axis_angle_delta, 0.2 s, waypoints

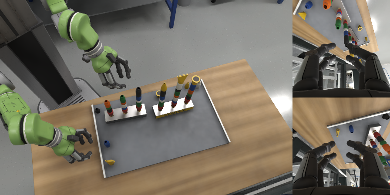R 634 -87 220, 25 29 -92, -76 65 0, 29, tips 18 -22 146, 18 22 147, -18 22 146, -18 -22 146. L 560 163 322, 45 21 -87, -42 91 0, 28, tips 18 22 146, 18 -22 147, -18 -21 147, -18 22 146. Base. Camera 912 -56 992, -32 31 -89, 69 73 1

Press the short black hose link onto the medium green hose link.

right position: 0.0 0.0 0.0; gripper: 2.9; thumb: 0.0 0.0 0.0; index: 0.0 0.0 0.0; middle: 0.0 -0.1 0.0; ring: 0.0 0.0 0.0
left position: -2.3 0.1 1.3; rotation: 0.07 0.08 0.99 3.0; gripper: 2.8; thumb: 0.0 0.1 0.0; index: 0.0 0.0 0.0; middle: 0.0 0.0 0.0; ring: 0.0 0.0 0.0
base: 0.0 0.0 0.0
